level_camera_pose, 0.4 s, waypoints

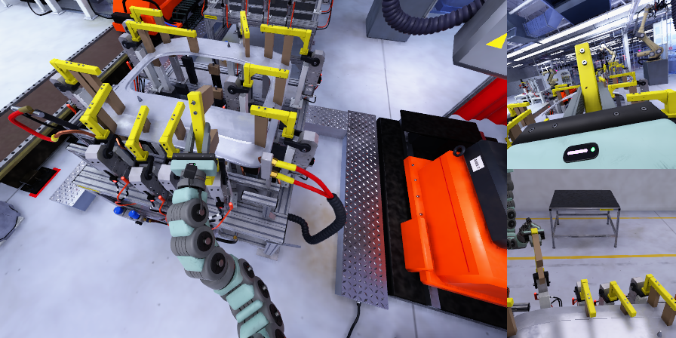R -155 424 381, 1 -10 99, 100 0 -1, 30. Base. Head 0 60. Camera 1901, 0 87 50, 100 0 0
R461606345501490599600500499030 B500500500 E500500

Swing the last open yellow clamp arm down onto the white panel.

R461607355501499600600500499000
